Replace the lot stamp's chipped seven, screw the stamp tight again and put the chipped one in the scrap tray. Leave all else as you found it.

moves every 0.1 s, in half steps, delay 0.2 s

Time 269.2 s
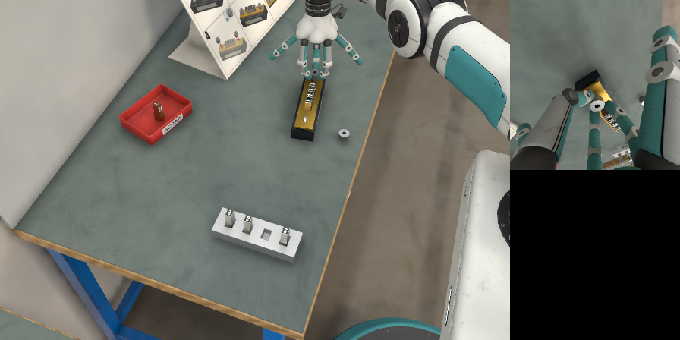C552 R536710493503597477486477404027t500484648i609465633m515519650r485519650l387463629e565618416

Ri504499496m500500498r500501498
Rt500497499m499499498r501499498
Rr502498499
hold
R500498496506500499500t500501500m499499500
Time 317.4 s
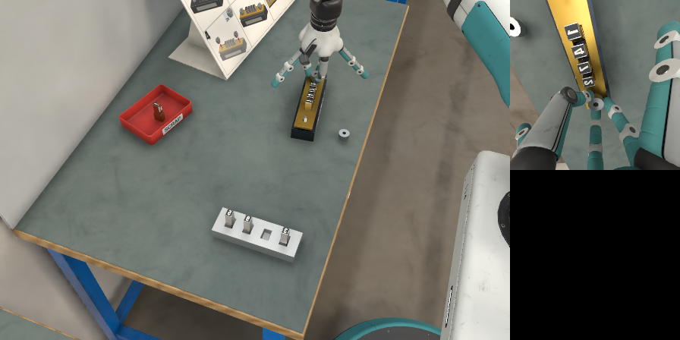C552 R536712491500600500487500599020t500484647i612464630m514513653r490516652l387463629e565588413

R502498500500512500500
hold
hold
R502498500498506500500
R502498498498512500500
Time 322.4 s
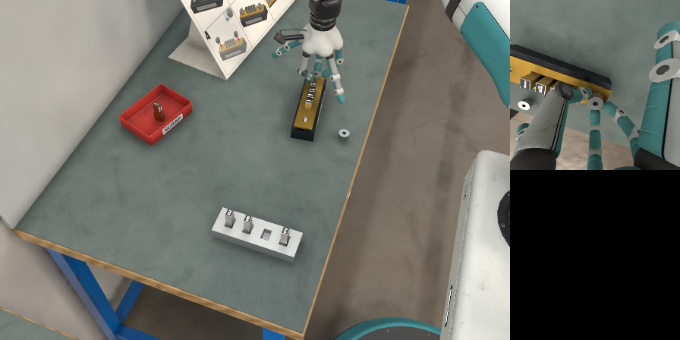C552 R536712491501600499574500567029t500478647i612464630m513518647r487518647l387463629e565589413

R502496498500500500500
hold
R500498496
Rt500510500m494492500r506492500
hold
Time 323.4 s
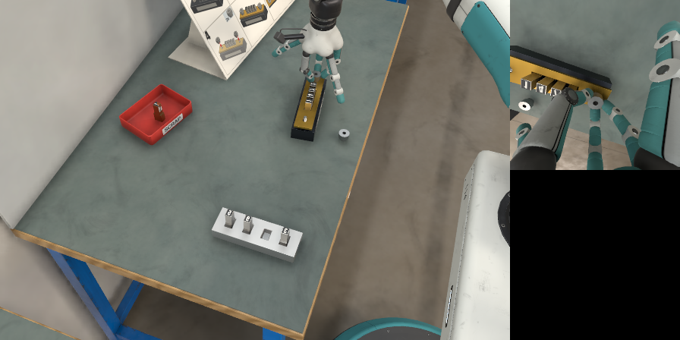C552 R536711491500600500574500567020t500482650i612464630m511515650r490514650l387463629e565588413

Rt500529479m493487495r507488495
Rt500528479
hold
hold
hold
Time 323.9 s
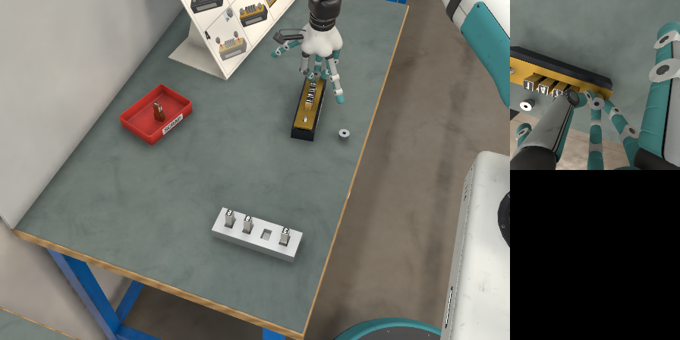C552 R536711490501600500574500567020t500485648i612464630m511517653r491516652l387463629e564588413

R504502502500508502500
R504502502500514502500
R504500502500516500500
R504500504500516500500
R504500504500516502500
R504500504500518502500
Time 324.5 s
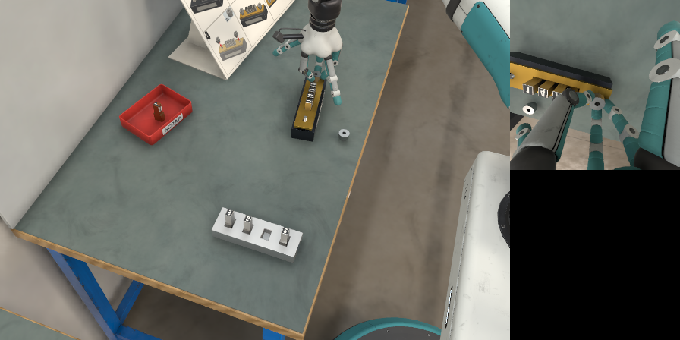C552 R536711490501600500579499561020t500485648i612464630m512517653r492517652l387463629e564588413

R502500504500518502500
R502500504500516502500
hold
R505502506500504500500
hold
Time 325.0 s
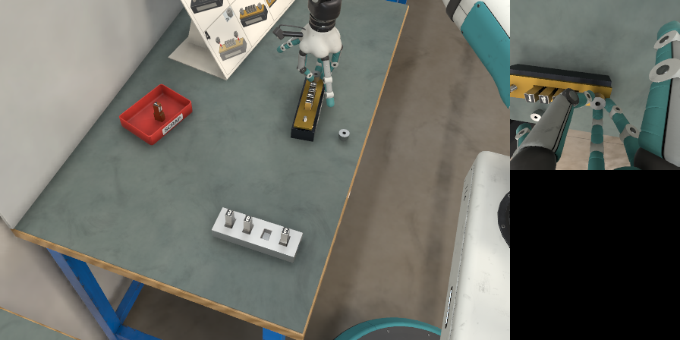C552 R536711490500600500587500549021t500485648i612464630m514516653r494518652l387463629e564588413

hold
R504500504500508502500
R504500504500514502500
R504500504500516502500
R504500504500518502500
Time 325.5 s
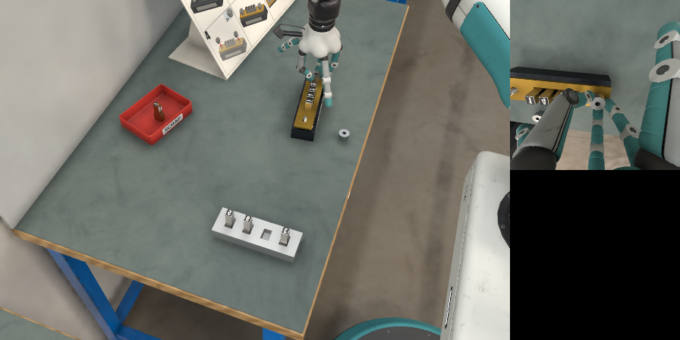C552 R536711490501600500589499545021t500485648i612464630m515516653r494518652l387463629e564588413

R504500502500518500500
R504500502500516500500
R506500501500516502500
R506500501500516502500
R506500501498510500500
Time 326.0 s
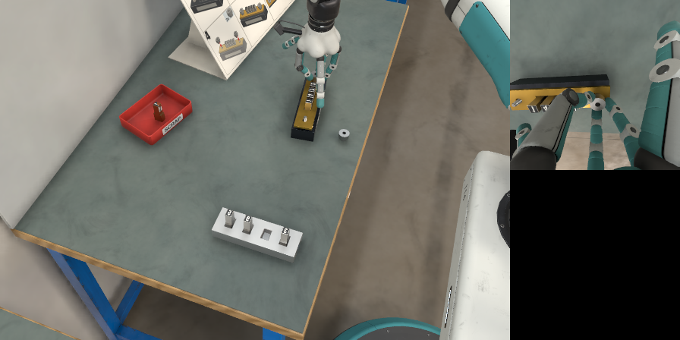C552 R535711490501600500595499531020t500487647i612464630m515515653r492517652l387463629e564588413

hold
hold
Rt500501500m491491496r504489496
Rt500501500m497497499r501496499
Rt500500499m500501499r500500499
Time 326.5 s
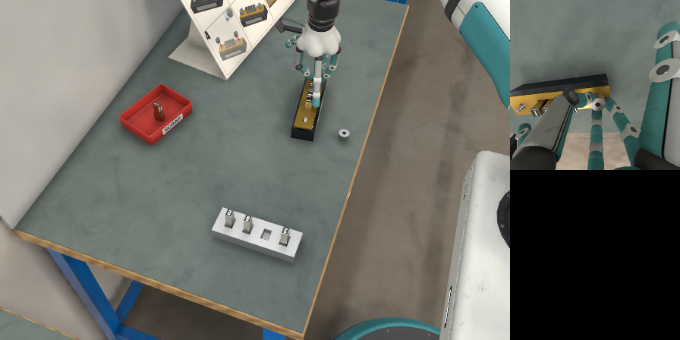C552 R535711490501600500597500525020t500487647i612464630m516515653r492517652l387463629e564588413

Rt500502498r500502499
R502500498t500502498m501503499r499503499
hold
Rt500499499m502503500r498503500
Rt500495499m501504498r497503498
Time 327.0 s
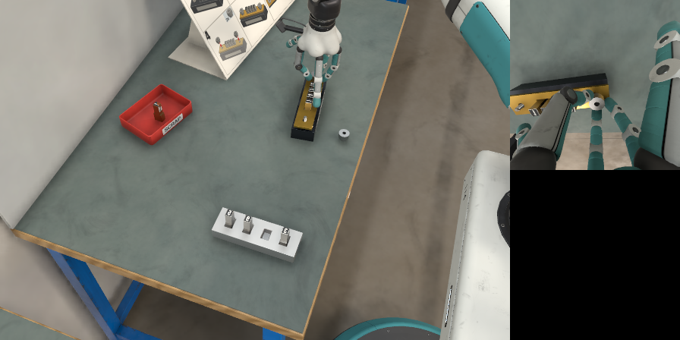C552 R536712490500600499597500524024t500483647i612464630m517515652r491518651l387463629e564589413

Rt500491499m500504497r496503497
Rt500487499m499505496r495503497
Rt500492500m499503497r496502498
Rt500498500m499502498r497501498
Rt500503501m499500499r499499499
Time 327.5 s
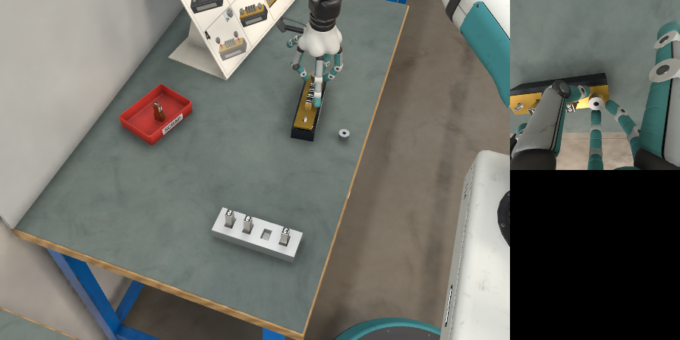C552 R536712491500600499597500524036t500472646i612464630m516520648r487521648l387463629e564589413

R502494498
R502488500t500503500
R502480500
R502472498
R502468496
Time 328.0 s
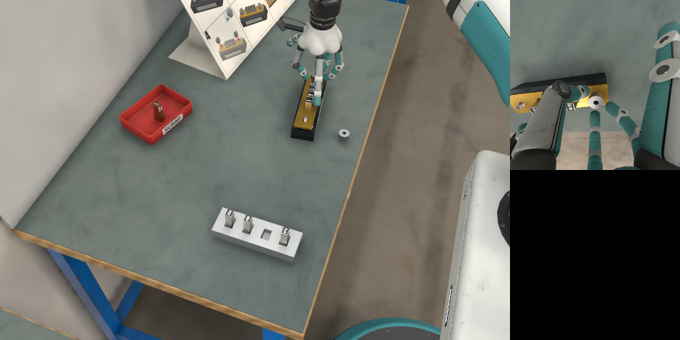C552 R536710491500600499597500524035t500474647i612464630m516521647r485521647l387463629e564588413

R502468496
R502478498
hold
hold
hold
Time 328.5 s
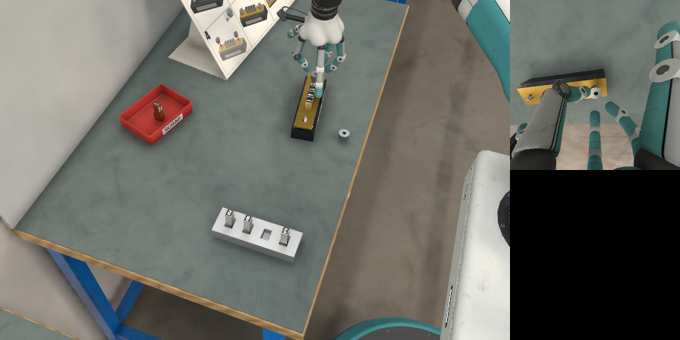C552 R536704491500600500597500524035t500475647i612464630m516521647r485521647l387463629e565583412

R503496490502484500500
R506496481502466500500
R510494477500452500500
R511494471498442500500
R511492471500438502500
R513492469500438500500
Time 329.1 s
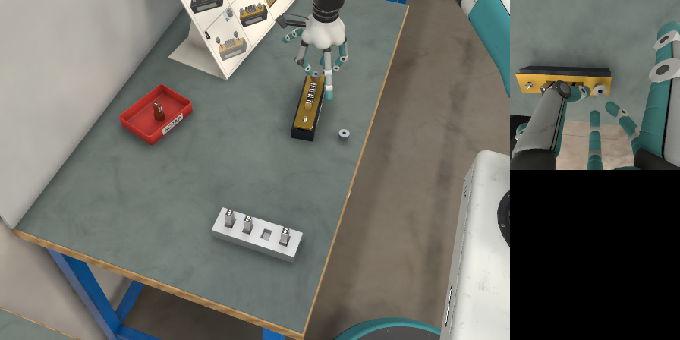C552 R537704488501600500589500546035t500475647i612464630m516521647r485520647l387463629e565580411

R513492469500438500500
R511494469500438500500
R511496469500438500500
R511496467500438500500
R512498465500438500500
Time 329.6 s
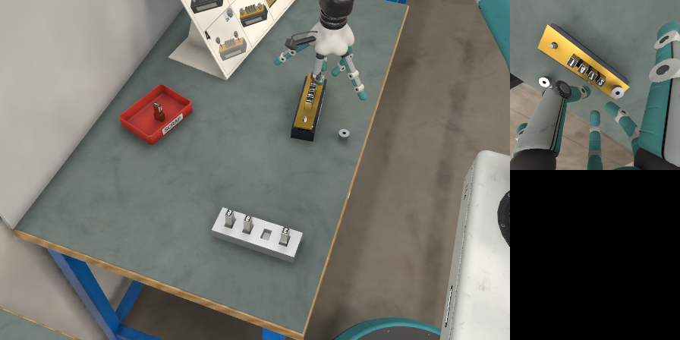C552 R540702480500600500548500588035t500475647i612464630m516521647r485520647l387463629e567572408

R514498462500438500500
R516502462500438500500
R516502462500436500500
R514502462500436498500
R512502463500438498500
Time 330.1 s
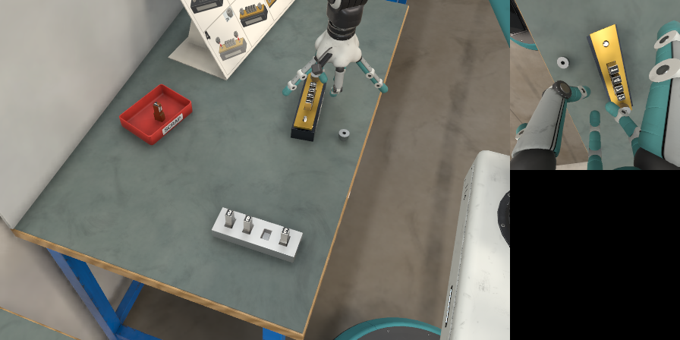C552 R544703471500600501490499599035t500475647i612464630m516521647r485520647l387463629e568565405

R514502462498438500500
R516502462498438500500
R516508464500440500500
R514514464500442500500
R512522465500446500500
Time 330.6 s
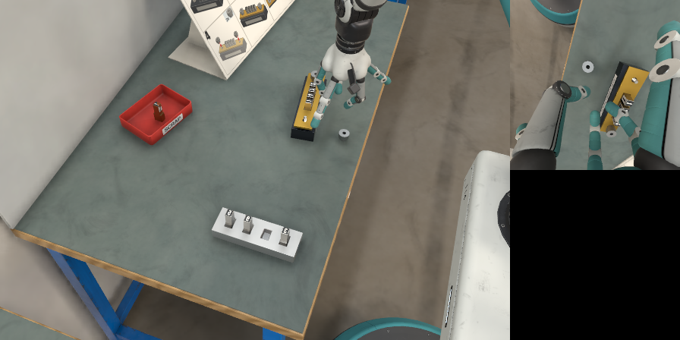C552 R548704461500600500435500576035t500475647i612464630m516521647r485520647l387463629e569560402

R513530467500450500500
R509540473500466500500
R506544483500482500500
R505546489500492500500
R503542494
